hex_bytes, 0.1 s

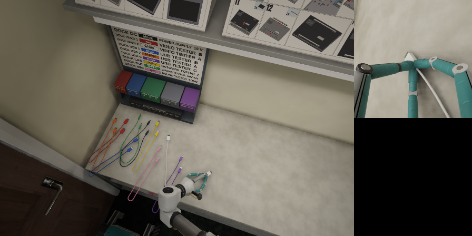R 158 1079 225, 65 61 45, -51 79 -34, 0, tips 0 -4 199, 6 4 199, -6 4 199. Base. Camera 1097, 1 88 47, 100 -1 0

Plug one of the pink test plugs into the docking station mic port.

800806800800800800FFF800800800800800800800800800800800800
